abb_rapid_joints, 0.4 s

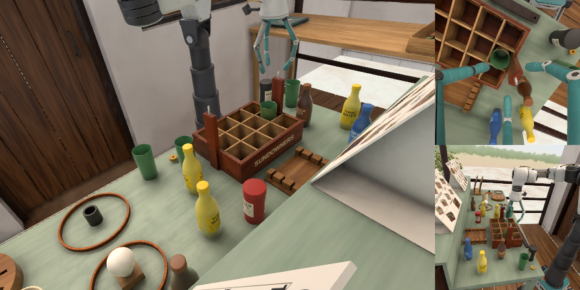R joints 66 63 -67 131 83 -99 -2, 450 -259 248, 0 0 -100, 39 92 0, 70, tips 0 -42 199, 36 21 199, -36 21 199. Torso joints 492. Base. Camera 718 -1056 566, -43 67 -60, 87 48 -9
MoveAbsJ [66.4,62.8,-66.5,130.8,82.8,-98.7,-2.0], vmax, fine, tool0;
g_MoveTo 69.8;
Set_thumb [0.0,-41.6,199.0];
Set_index [35.7,20.5,199.5];
Set_middle [-35.6,20.8,199.3];
Set_torso [492.1];
Set_base [0.0,0.0,0.0];

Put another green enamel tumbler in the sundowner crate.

MoveAbsJ [67.1,48.2,-69.1,129.6,80.2,-102.4,24.3], vmax, fine, tool0;
g_MoveTo 71.6;
Set_thumb [0.0,-42.0,199.0];
Set_index [36.7,21.5,199.5];
Set_middle [-36.6,21.8,199.3];
Set_base [0.0,-0.1,0.0];
